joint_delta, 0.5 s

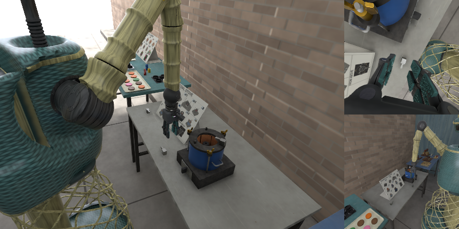R joints 137 -3 3 134 2 -3 108, 509 -194 178, 0 -1 -100, -96 27 0, 42. Torso joints 705. Base. Camera -189 -813 892, 63 56 -54, 68 -74 3

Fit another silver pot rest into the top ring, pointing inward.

R408468528480549580526500 B500500500
